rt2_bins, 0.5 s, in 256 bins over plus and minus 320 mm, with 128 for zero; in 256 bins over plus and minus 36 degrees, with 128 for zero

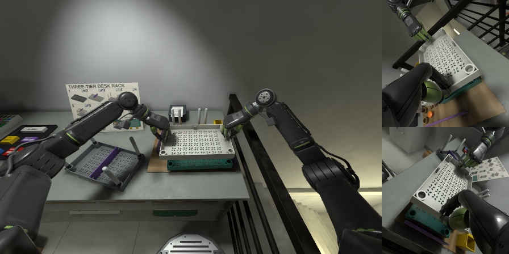R 513 -182 147, 0 0 -100, -4 100 0, 0, tips 15 41 124, 24 52 125, 6 52 126, -10 41 58, -21 40 52. L 503 130 148, 0 0 -100, -3 100 0, 0, tips 15 -40 124, 24 -50 126, 5 -50 125, -10 -40 58, -21 -40 52. Base. Head 0 43. Camera 107 -1 594, 73 0 -68, 0 -100 0

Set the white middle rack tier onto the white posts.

0 114 145 157 127 129 122 255 128 128 128 128 128 128 128 128 128 128 129 127 128 129 127 119 144 158 128 129 123 255 128 128 128 128 128 128 128 128 128 128 127 128 128 128 128 128 128 128 128 128
